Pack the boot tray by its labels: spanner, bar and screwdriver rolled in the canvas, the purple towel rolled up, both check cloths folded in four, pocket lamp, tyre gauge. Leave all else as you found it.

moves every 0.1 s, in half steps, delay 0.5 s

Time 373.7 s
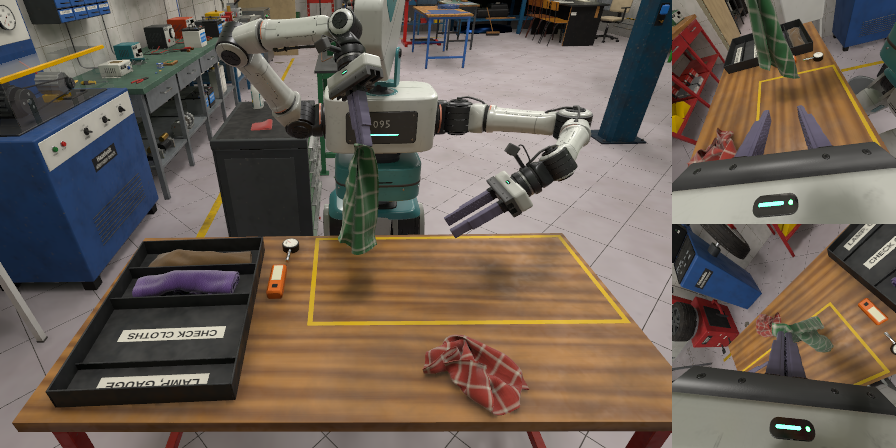C533 R513584454513579441439554559002e438543526 L564635455418557497502508600051e659599521

hold
L492500499499494504503
L484498499500486506496
L477500499499482508500
L471500499499480508495
L466500499499480510500
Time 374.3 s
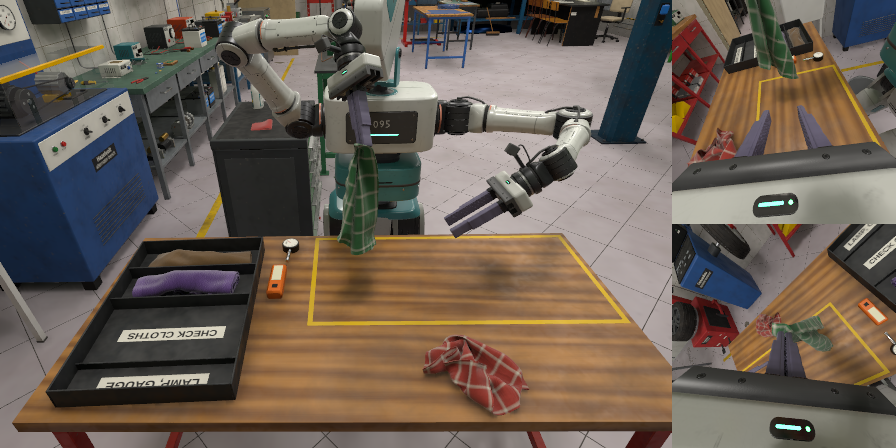C533 R513584454513579441439554559002e438543526 L564635455418557497502508600051e659599521

L463498498499478510500
L460500499499478510500
L458498499496478511497
L456500498498476512500
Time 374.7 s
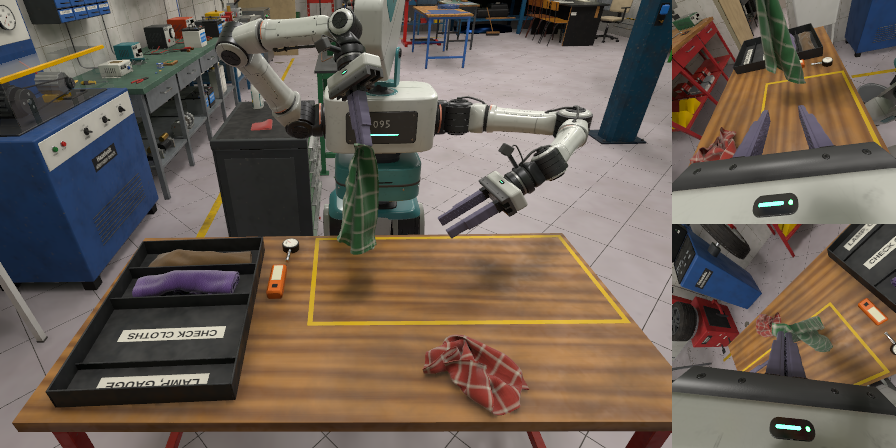C533 R513584454513579441439554559002e438543526 L560635455416553488491509599050e661599523

L456500500499476510500
L466498499497482508500e488460485
L477496501498488506500
R500498500 L481500506501494504500e491478489
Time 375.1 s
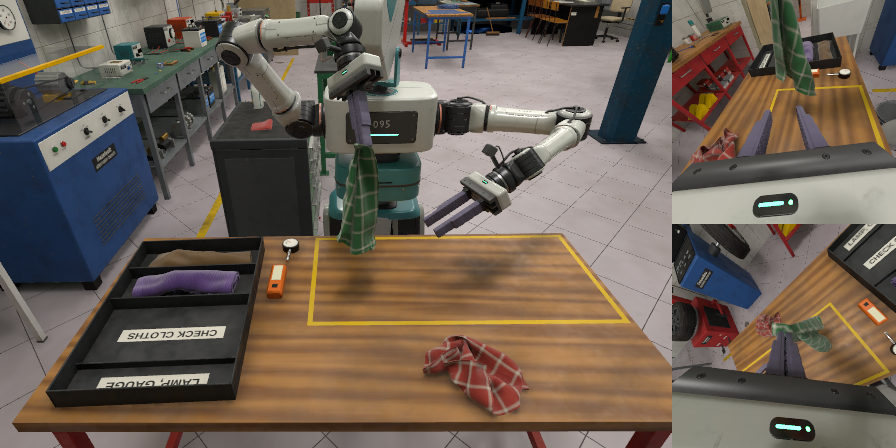C533 R513584454513579441439554559002e438543526 L552635455416548475476508597046e662600525

L477504511503496505503e497520489
L482502503501490504496e503548492
L480498496498486506500e499562489
L474498496497482508500
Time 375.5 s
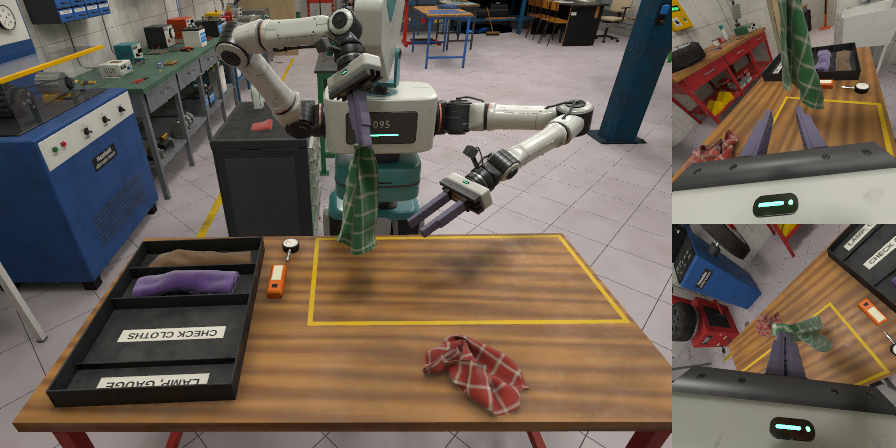C533 R513584454513580441439554559002e438543526 L543635454418540460459508591043e660595523

L470498496499480508492
L470496494499478510500
L468494496496480511500
L472494497497480509500
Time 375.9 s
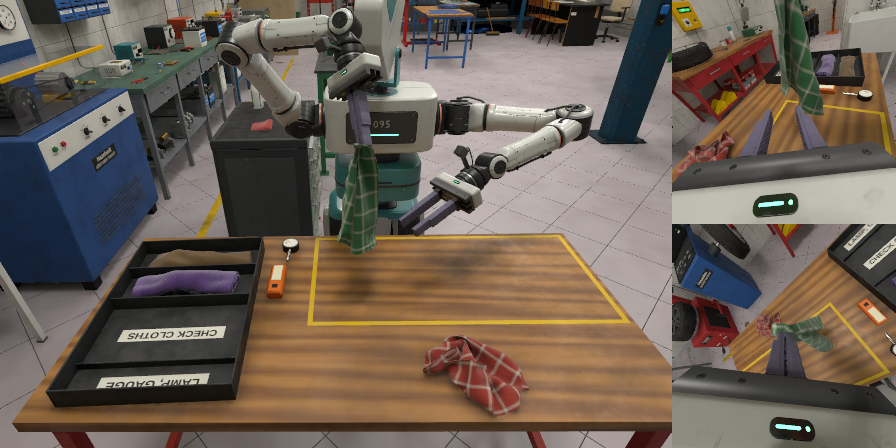C533 R513584454513579441439554559002e438543526 L538635455419538455454506588046e659597521

L477496501497482509497e467570480
L481496500497484509507e464590494
L490498499500488506500e466586506
L499500497501492503500e481550506
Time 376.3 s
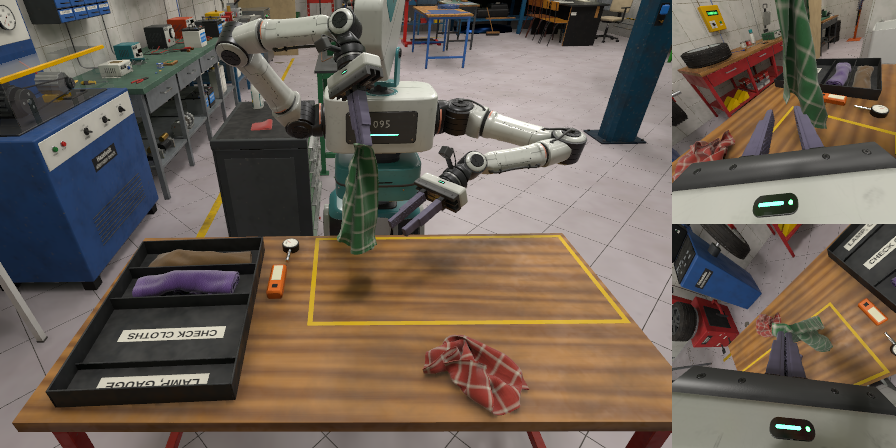C533 R513584454513579441439554559002e438543526 L531635455424532443441504581038e656612516

Le495516503
hold
L499500502
hold
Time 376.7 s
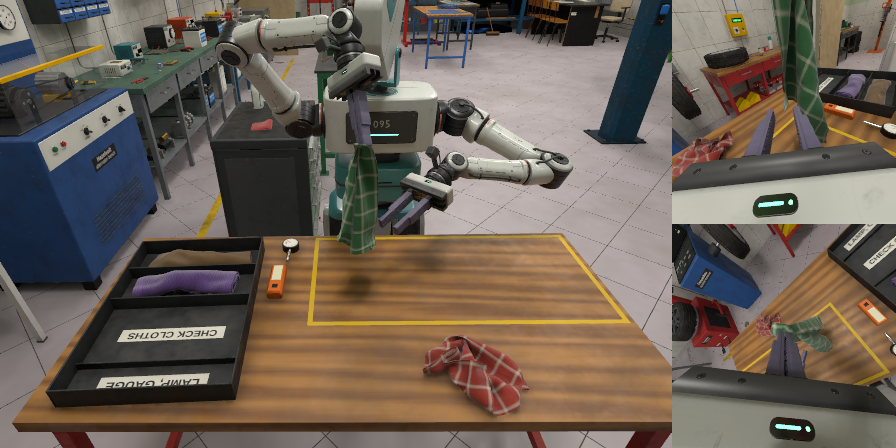C533 R513584454513579441439554559002e438543526 L527634454430527434432501573035e648627511

hold
hold
L494502494500500500497
L485504487500500500505
